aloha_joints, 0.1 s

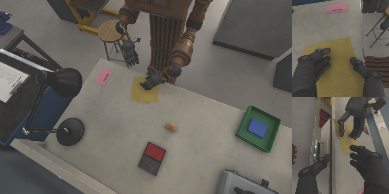R joints -47 -7 125 52 -52 -47, 290 -68 59, 56 63 -55, 70 0 71, 49, tips 0 -34 145, 23 33 146, 0 33 146, -23 33 146. L joints -18 -5 110 41 -80 -5, 383 50 24, 22 -70 -68, -97 -9 -21, 50, tips 0 34 145, 23 -33 147, 0 -33 146, -23 -33 146. Torso joints 901. Camera 745 292 840, -30 -22 -93, -42 90 -8
[-0.313, -0.086, 1.916, 0.716, -1.395, -0.089, 0.40, 0.000, 0.034, 0.145, 0.023, -0.033, 0.147, 0.000, -0.033, 0.146, -0.023, -0.033, 0.146, -0.813, -0.121, 2.183, 0.909, -0.915, -0.823, 0.39, 0.000, -0.034, 0.145, 0.023, 0.033, 0.146, 0.000, 0.033, 0.146, -0.023, 0.033, 0.146, 0.901]

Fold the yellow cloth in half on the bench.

[-0.322, -0.086, 1.946, 0.714, -1.408, -0.079, 0.41, 0.000, 0.035, 0.145, 0.023, -0.032, 0.147, 0.000, -0.033, 0.147, -0.023, -0.033, 0.147, -0.804, -0.123, 2.170, 0.920, -0.918, -0.831, 0.55, 0.000, -0.047, 0.145, 0.023, 0.045, 0.146, 0.000, 0.045, 0.146, -0.023, 0.045, 0.146, 0.901]
